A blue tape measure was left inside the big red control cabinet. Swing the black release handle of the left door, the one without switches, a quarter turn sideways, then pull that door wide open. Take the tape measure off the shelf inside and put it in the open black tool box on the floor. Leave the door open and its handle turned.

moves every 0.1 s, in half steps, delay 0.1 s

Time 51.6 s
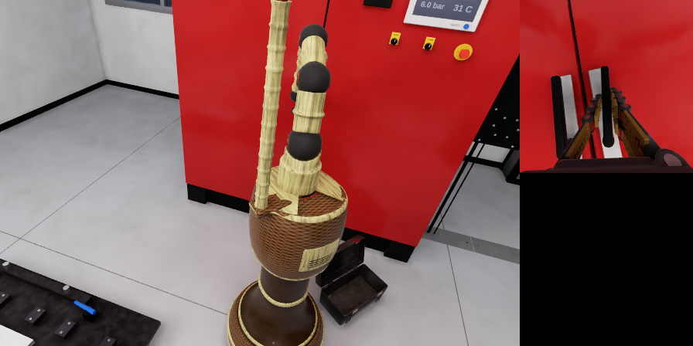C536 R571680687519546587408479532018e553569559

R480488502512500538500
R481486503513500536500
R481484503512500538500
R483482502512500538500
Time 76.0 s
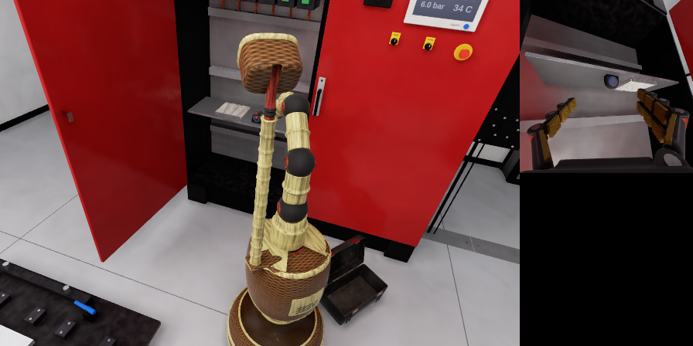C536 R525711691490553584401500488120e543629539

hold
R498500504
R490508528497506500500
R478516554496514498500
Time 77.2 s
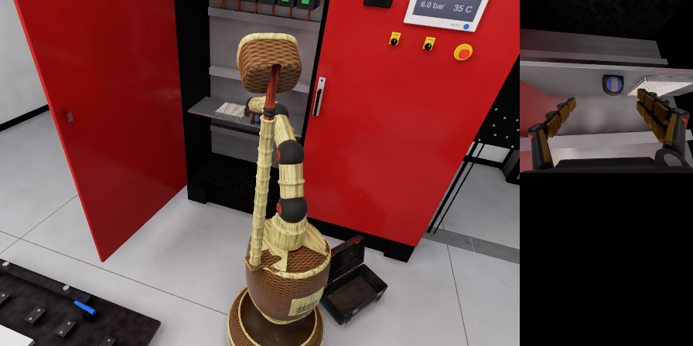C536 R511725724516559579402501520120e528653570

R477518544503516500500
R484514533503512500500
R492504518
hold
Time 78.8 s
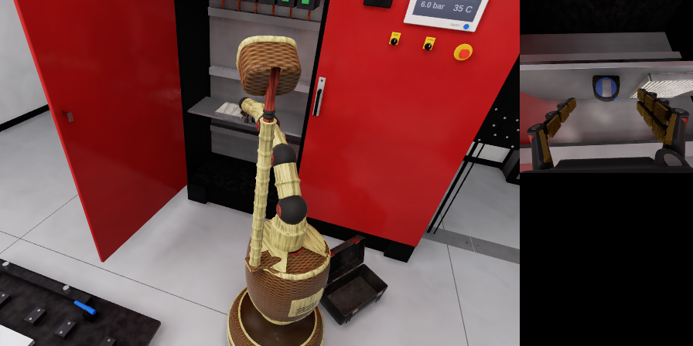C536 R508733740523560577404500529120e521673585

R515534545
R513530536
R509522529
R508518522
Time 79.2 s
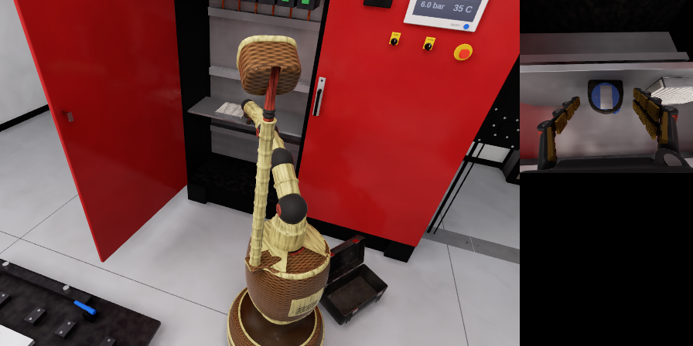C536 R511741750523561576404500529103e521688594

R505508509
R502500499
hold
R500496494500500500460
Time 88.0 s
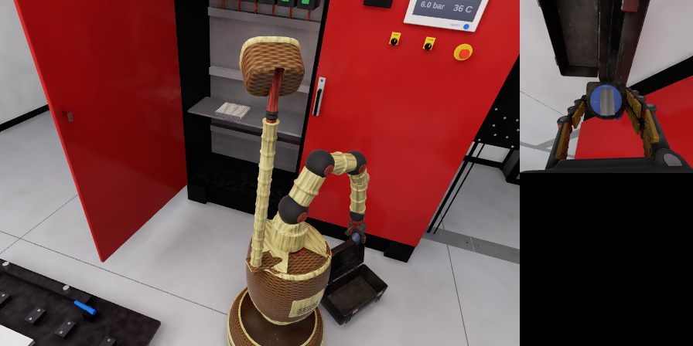C536 R673848577532591527437499578073e615688537

R554530410500512494500e523542448
R547540414500512494500
R541542422502512496500
R534540433502512496500
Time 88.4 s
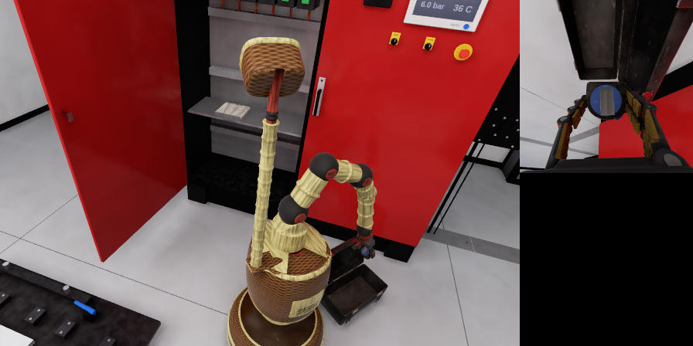C536 R684856557537589526444499583073e620697525

R528536444500510497500
R520528456500506497500
R513512475500504497500
R503500492
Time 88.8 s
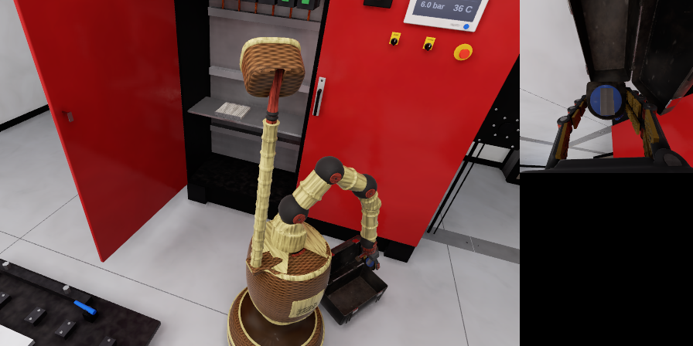C536 R689864546540588524449499586073e625705518

hold
hold
hold
hold
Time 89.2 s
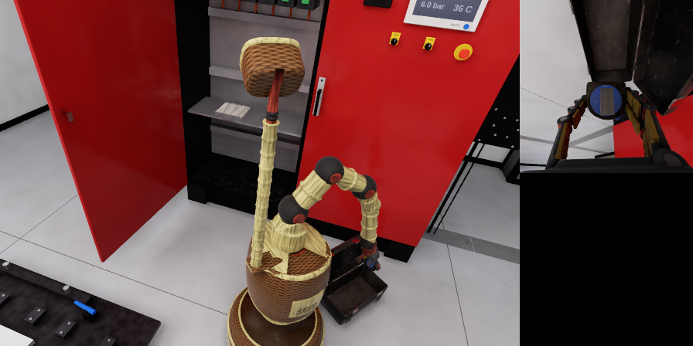C536 R690865546540588524450500586073e625706518

R498498501
R497500503
R497500503
hold
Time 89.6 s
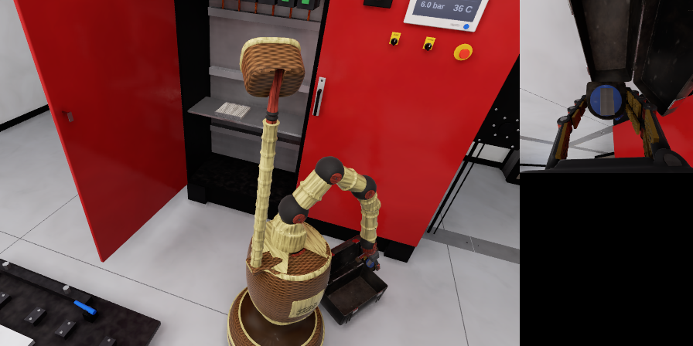C536 R690865546540588524450500586073e625707518

hold
R499500498
R497524500502500496500
R494554502503500492500
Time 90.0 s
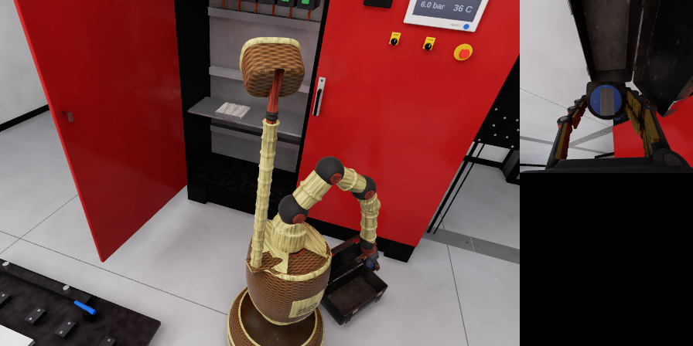C536 R690866546541588524450500586073e625707518

R490578504505498490500
R490588504506498489500
R490592504508498488500
R490594504508498488500
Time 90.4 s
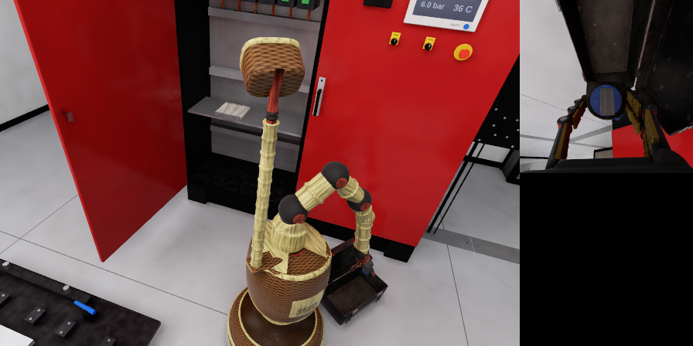C536 R688885547546584528449500586073e625724518

R489594502506498489500e486614496
R489594502505498488500
R490592504507498486500
R490590504506498489500
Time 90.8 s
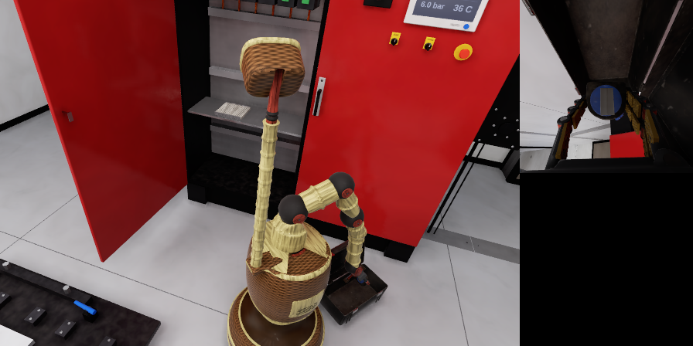C536 R687906548553579532448500585073e623749517

R490586501506500492500
R493584501505500490500
R494580500503500492500
R496576498503500495500e483594493
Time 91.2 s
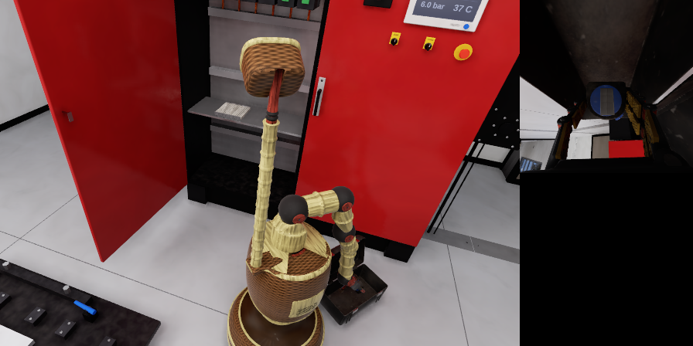C536 R685927549558573536447500585073e618773516

R500566500503500495500e492582494
R499556498503500495500e493572495
R499542498
R497532500502500499500
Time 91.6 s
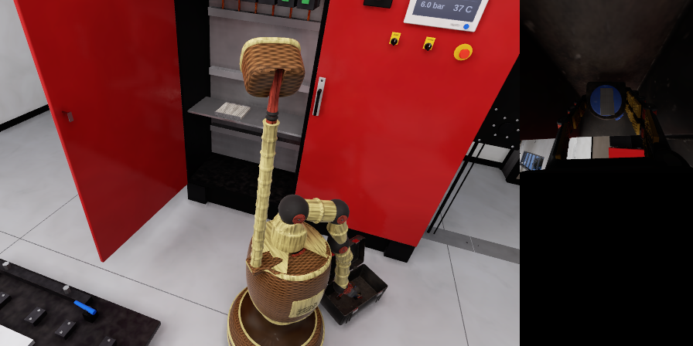C536 R685941549561570537447500585073e615791514

R498518501502500499500
hold
hold
hold
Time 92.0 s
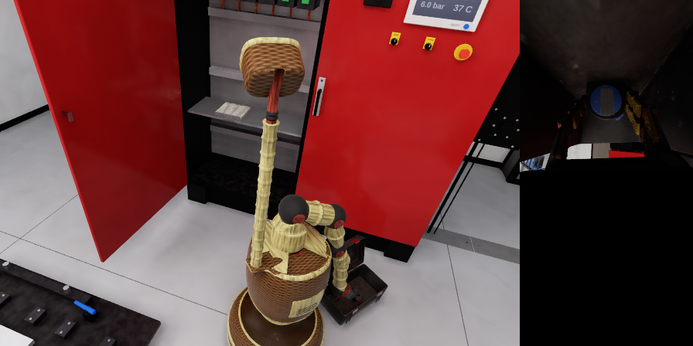C536 R685945549561569538447500585073e613798513

hold
R499498498500500500517
hold
R500496500
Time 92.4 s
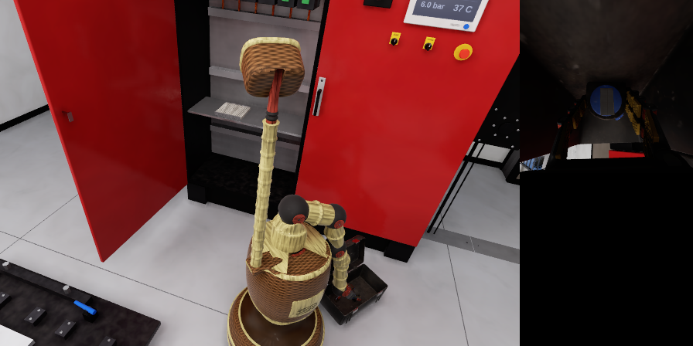C536 R685946549561570538447500585073e613798513

hold
hold
hold
hold
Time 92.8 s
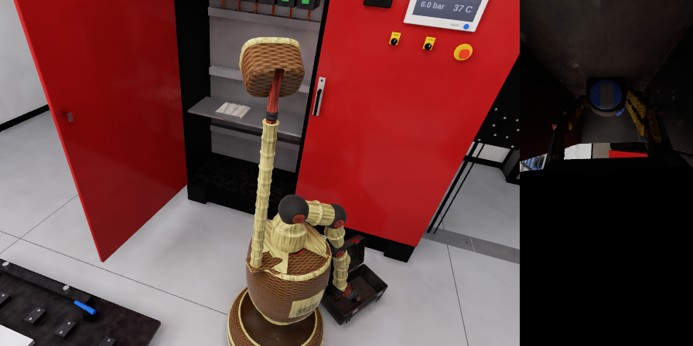C536 R685945549561570538447500585087e613798513

hold
R499490498
R497468500498500501500
R496446498497500503500
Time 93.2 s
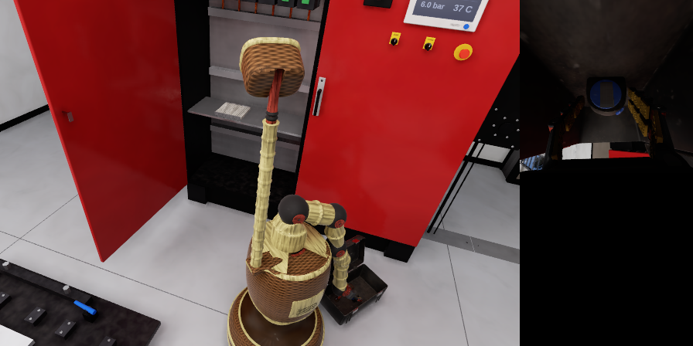C536 R685944549561570538447500585090e613797514

R496426498498500504500e558410518
R492418497497500505500
R497404497495498507500
R496400498495498510500
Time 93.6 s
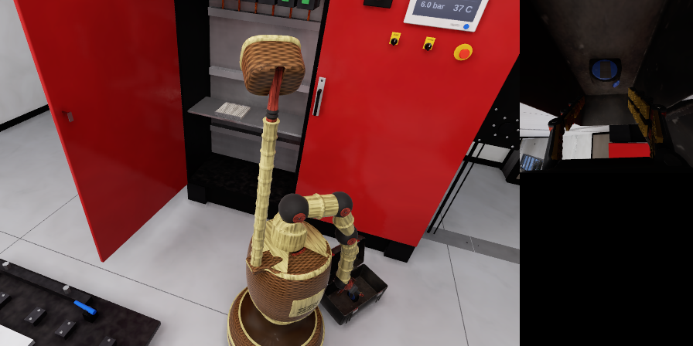C536 R683928548558573536447500585090e623778517

R504394502495500510500
R505394503494500511500
R507394505494500511500
R508396506494500511500
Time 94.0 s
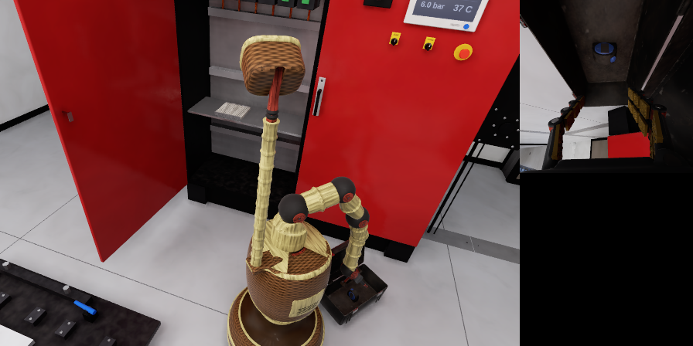C536 R684906548553578533447500584090e631752520

R508398506494500511500
R510400505492500509500
R508408503494500508500
R507420505495500510500
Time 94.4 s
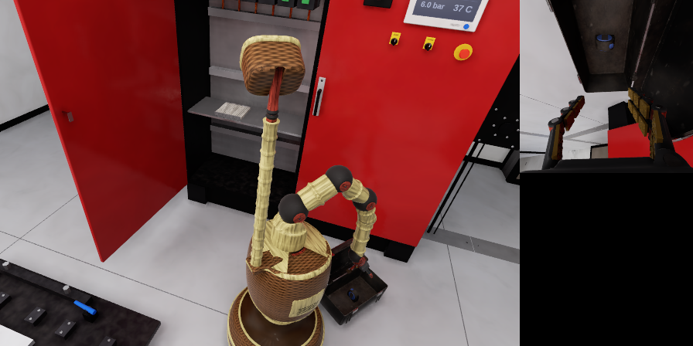C536 R685884549547583529447501585090e633727522

R507432505497500508500
R505444503497500505500
R501466502
hold
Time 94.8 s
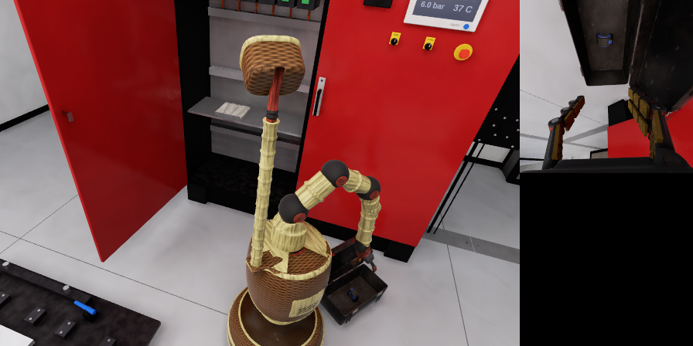C536 R686871550543586527447500585090e633711523

hold
hold
hold
hold
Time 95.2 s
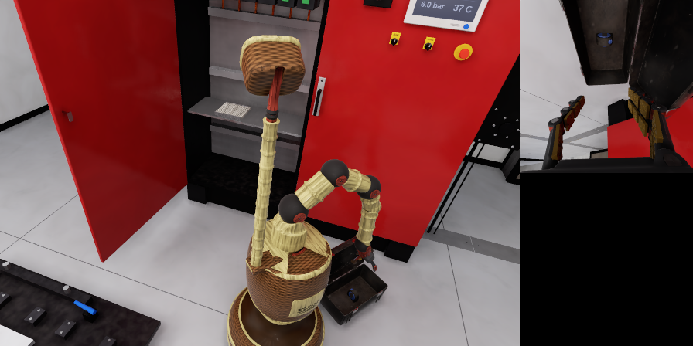C536 R686871550543586527447500585090e632710523

hold
hold
hold
Re516496510
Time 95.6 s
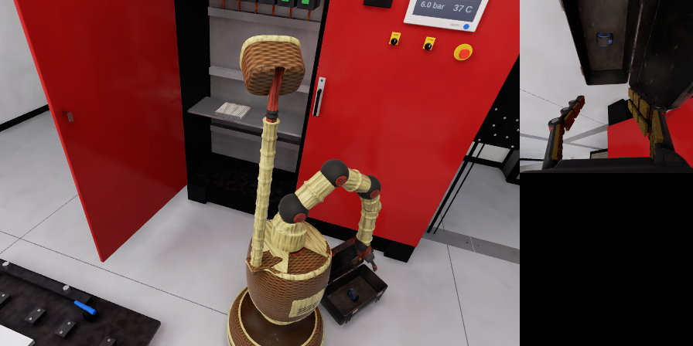C536 R686871550543586527447500585090e632710523

Re516496510
hold
hold
hold
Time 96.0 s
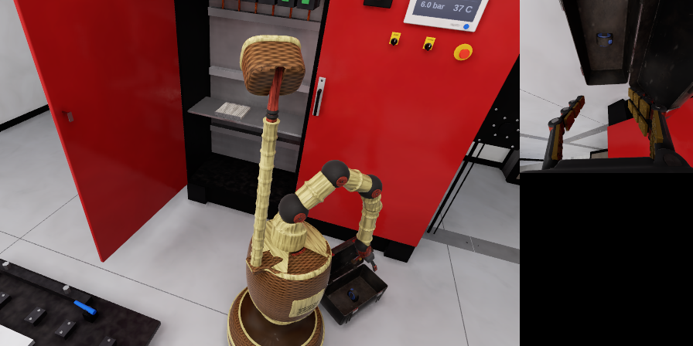C536 R686871550543586527447500585090e634709524

hold
hold
hold
hold
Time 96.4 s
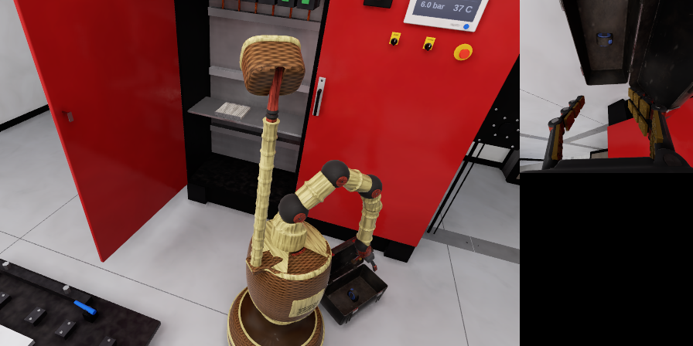C536 R686871550543586527447500585090e634709524

done
